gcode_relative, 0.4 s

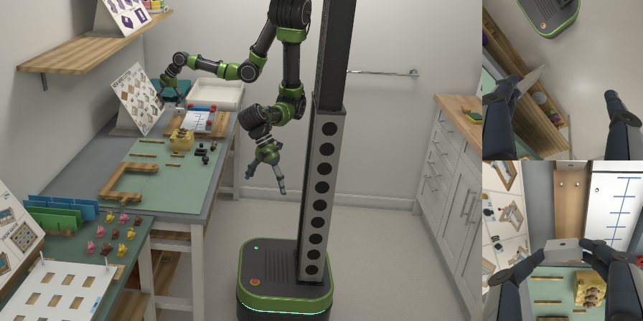R 625 -312 145, -2 0 -100, -100 -10 2, 48, tips 0 -32 144, 12 33 146, -12 34 147. L 137 485 169, 0 -6 -100, -78 62 -3, 126, tips 0 75 145, 12 -74 147, -12 -74 147. Base. Camera 172 1840 949, 3 -89 -46, -100 -5 3

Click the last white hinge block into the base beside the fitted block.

T1 G91 G1 X0.0 Y-0.4 Z-0.1 A0.0 B0.0 C0.0 S33.9
M100 (base) 7.3 -48.1 0.1
